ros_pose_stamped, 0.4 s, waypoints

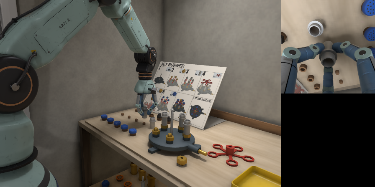R 517 150 79, -1 0 -100, -66 76 0, 17, tips 0 -16 146, 14 8 146, -14 8 146. Camera -91 -538 379, 63 74 -23, 76 -65 0
pose: {position: {x: 0.5170, y: 0.1503, z: 0.0792}, orientation: {x: 0.350, y: -0.937, z: -0.001, w: 0.003}}
gripper: {position: 0.0168}
thumb: {thumb_x: 0.0000, thumb_y: -0.0161, thumb_z: 0.1462}
index: {index_x: 0.0143, index_y: 0.0083, index_z: 0.1461}
middle: {middle_x: -0.0142, middle_y: 0.0084, middle_z: 0.1462}

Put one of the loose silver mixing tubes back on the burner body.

pose: {position: {x: 0.4555, y: 0.0362, z: 0.1445}, orientation: {x: 0.282, y: -0.960, z: -0.002, w: 0.006}}
gripper: {position: 0.0022}
thumb: {thumb_x: 0.0000, thumb_y: -0.0050, thumb_z: 0.1416}
index: {index_x: 0.0017, index_y: 0.0004, index_z: 0.1394}
middle: {middle_x: -0.0010, middle_y: 0.0006, middle_z: 0.1396}
